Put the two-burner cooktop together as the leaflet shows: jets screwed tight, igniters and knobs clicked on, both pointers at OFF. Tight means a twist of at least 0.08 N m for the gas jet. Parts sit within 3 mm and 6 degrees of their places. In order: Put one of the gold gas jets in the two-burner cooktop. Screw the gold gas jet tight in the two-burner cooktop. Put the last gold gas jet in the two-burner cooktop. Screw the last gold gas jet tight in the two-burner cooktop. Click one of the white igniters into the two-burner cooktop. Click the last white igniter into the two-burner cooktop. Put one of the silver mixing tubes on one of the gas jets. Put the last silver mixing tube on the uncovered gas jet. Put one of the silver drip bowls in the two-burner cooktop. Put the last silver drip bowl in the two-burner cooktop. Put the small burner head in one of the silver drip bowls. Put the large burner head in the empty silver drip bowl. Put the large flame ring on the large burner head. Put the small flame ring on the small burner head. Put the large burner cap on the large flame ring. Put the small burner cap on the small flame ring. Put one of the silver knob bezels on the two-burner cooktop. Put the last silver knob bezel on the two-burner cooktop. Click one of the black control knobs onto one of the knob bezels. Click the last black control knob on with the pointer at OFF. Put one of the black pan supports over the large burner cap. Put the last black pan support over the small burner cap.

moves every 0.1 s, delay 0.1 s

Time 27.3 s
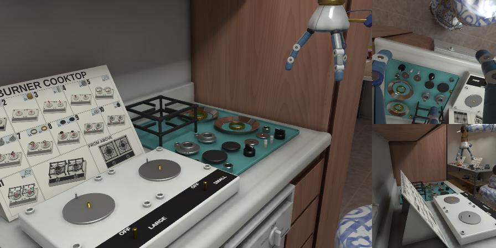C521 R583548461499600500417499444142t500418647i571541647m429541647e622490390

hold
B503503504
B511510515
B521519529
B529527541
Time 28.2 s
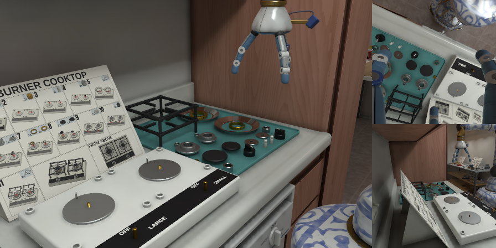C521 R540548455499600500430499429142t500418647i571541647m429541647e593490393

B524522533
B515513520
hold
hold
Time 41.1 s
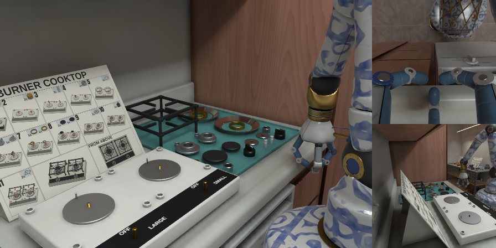C521 R584619461499600501405499469022t500481633i517509633m484510632e581492408

R500498500
R500490500m499500500
R500482500
R499481500
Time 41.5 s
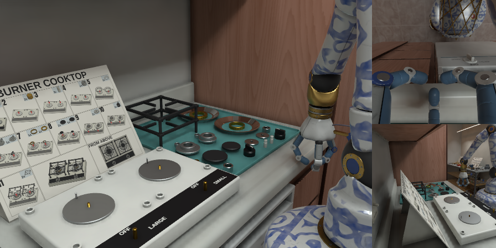C521 R584615461499600501405499469023t500480632i517510633m483510633e583491404

R499484500
R500491500
R500497500
hold
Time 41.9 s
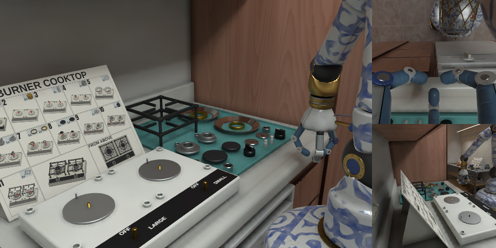C521 R584610460499600501405499469024t500480632i517510633m483510633e584491400

hold
R500499500
R500494500e500495500
R500486500e500486500
R500480500e500480500
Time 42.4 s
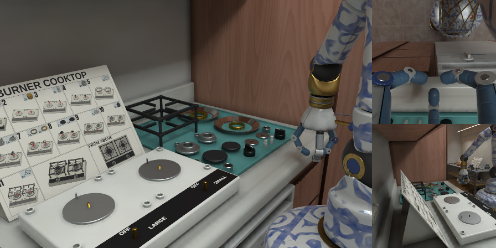C521 R584608460499600501405499469024t500480632i517510633m483510633e584488400

R500477500e500479499
R500477500e500479498
R500481500e499480502
R500489500e499486504
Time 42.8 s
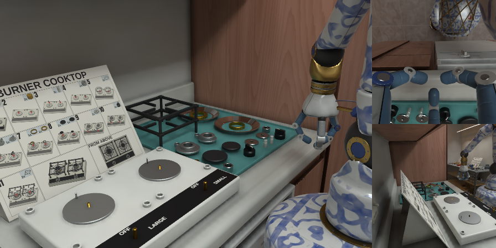C521 R584599460499600501405499469024t500480632i517510633m483510633e584479400

hold
hold
hold
hold
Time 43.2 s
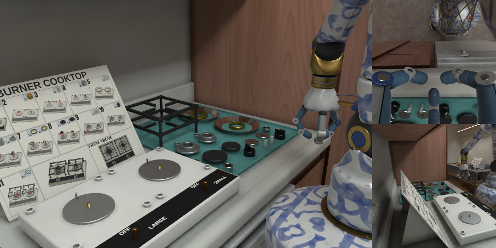C521 R584597460499600500405499469024t500480632i517510633m483510633e584477401

hold
Rt500497503i503502503m497502503
Rt500483512i515509512m485509512
Rt500462516i535520516m465520516
Rt500449511i542524511m458524511
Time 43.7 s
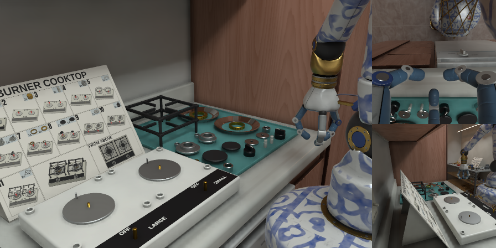C521 R584597460499600500405499469059t500462645i533519645m467519645e584477400

Rt500458502i535521502m465521502
Rt500475497i523513497m477513497
hold
Rt500496499m495503499
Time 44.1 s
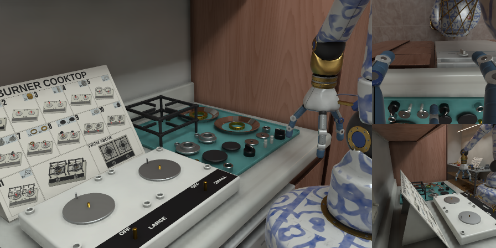C521 R584597460499600500405499469142t500419647i569540647m431540647e584477400

hold
Rt500501500i499500500m501500500
R498493501t500511500i494497500m506497500
R495483501500499500500t500513500i490494500m510494500
R483484501500496501500t500511500i490494500m510494500
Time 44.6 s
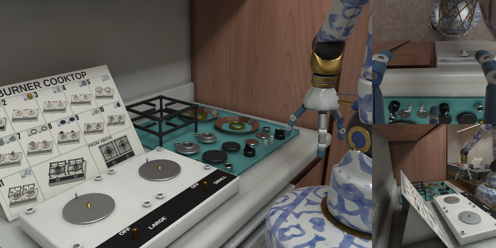C521 R583595461499600501405499469136t500425647i566538647m433539647e585477398

R468492503499491503500t500507500i490494500m509494500
R460499506498486504500t500505500i490494500m509495500
R459503507498483504500t500504500i490494500m510495500
R459503506498481506500t500505500i490495500m510495500
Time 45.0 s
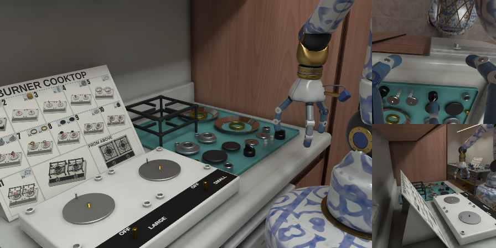C521 R570592462496600498411495454110t500435647i553531647m445531647e582478401

R458503505499479507500t500507500i490494500m509494500
R458503505499477507500t500508500i490494500m509494500
R459504505500477508500t500508500i490494500m510494500
R459504505500477509500t500508500i490494500m510494500
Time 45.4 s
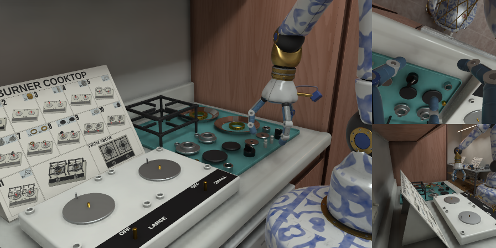C521 R551593464488599494431487429087t500444647i542524647m457525647e576479408

R460504505501477509500t500508500i489494500m510494500
R459504505501477509500t500508500i489494500m511494500
R458504505501478509500t500511500i489494500m511494500
R458504505502480508500t500512500i489494500m511494500
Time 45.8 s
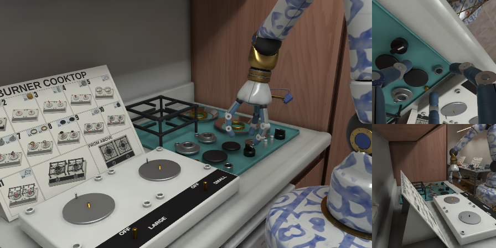C521 R533595465480597488461481410061t500454647i529517647m469518647e570482415

R457504506503481508500t500513500i490494500m511494500
R458506506503483508500t500513500i495497500m505497500
R460508506502485507500t500513499i496498499m505497499
R466516505501489505500t500505499i497498499
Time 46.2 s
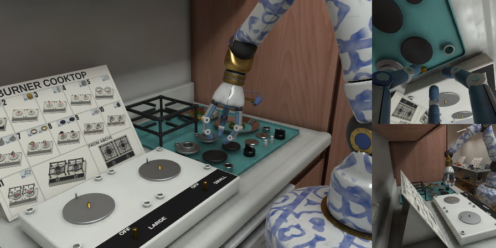C521 R515597467473595485489482402034t500470647i519511647m479512647e564486423

R476527504501494503500t500508497i487493494m514492494
R486529503t500502500i499500500m501499500
R495524502t500503501i503501501
R500514501t500502502
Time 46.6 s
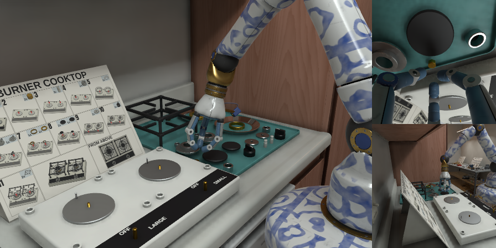C521 R506607469472594483498482402020t500477646i513508645m486508645e558492431

R501505500t500506498i493496497m508496497
Rt500501500i501501501m499501501
R500500500
Rt500498501i505503502m495503502
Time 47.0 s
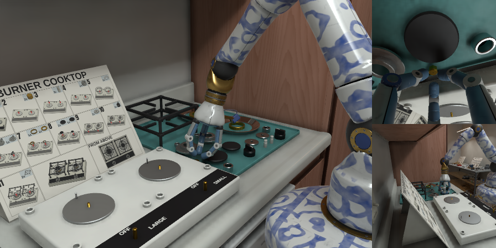C521 R506609469471594484498482402019t500481646i514508645m486508646e558493431

R499503500
R497507500
R496510499e502505509
R496511498
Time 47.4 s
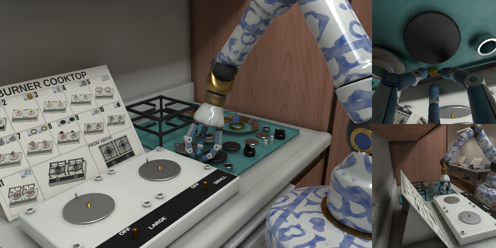C521 R505612469471594484498482402025t500479646i518510647m482510647e558494433

R498508498500500501500
hold
hold
Ri499500500m501499500
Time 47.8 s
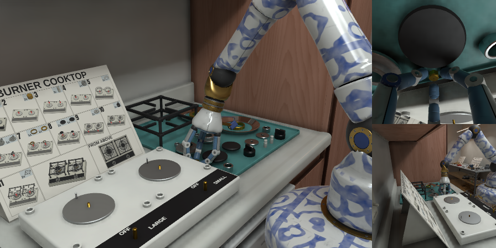C521 R504614468471594484498482402025t500480646i518510647m482510647e558495435

Rt500504501i496497500m505497500
hold
Rt500504500i496497500m505497499
Rt500505500i495497500m506497500
Rt500501500i499500500m505497500
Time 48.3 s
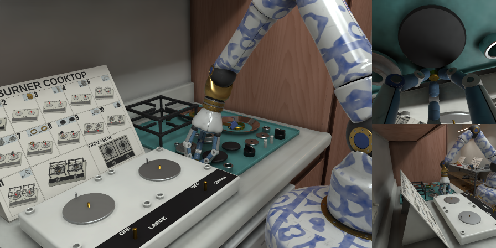C521 R504614468471594484498482402015t500484647i514508647m487507647e558495435

Rt500502499i496498498m503498498
R500501500t500505497i493496496m507496495
R501499501m506496495
R502495501
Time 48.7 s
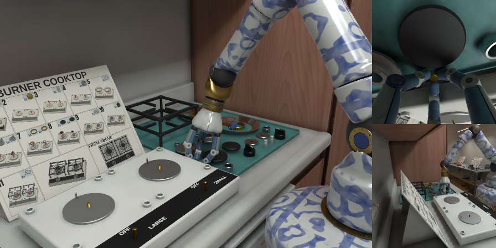C521 R504614468471594483498482402013t500485646i513508647m488507647e558495435

R502492501
R502492501t500503499i497497498m503499499
R502495501t500501500i500499500m500500501
Ri500500501
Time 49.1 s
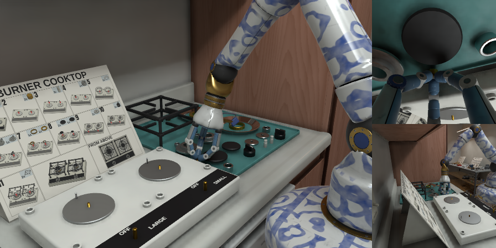C521 R505611468471594484498482402003t500489645i509505644m493504644e559493433

R500499500i499500500
Rt500500502i501501502m499501502
Rt500502502i498499502m501499502
Rt500503501i498499501m502499501
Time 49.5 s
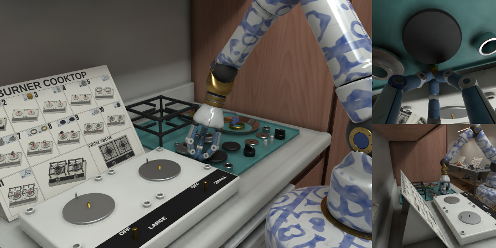C521 R505611468471594484498482402005t500489647i509505647m492505646e559493433

Rt500498500i502501500m497502500
Rt500491500i508505500m491505500
Rt500490500i510506500m490506500
hold
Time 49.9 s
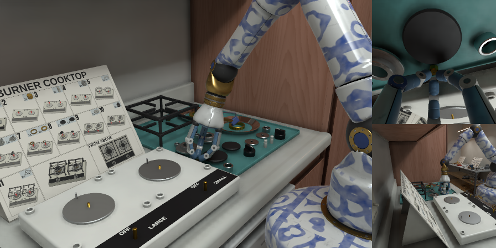C521 R505611468471594484498482402017t500482647i514508647m486508646e559493433

Ri504502500
hold
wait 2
R501503500
R502505501e503502505
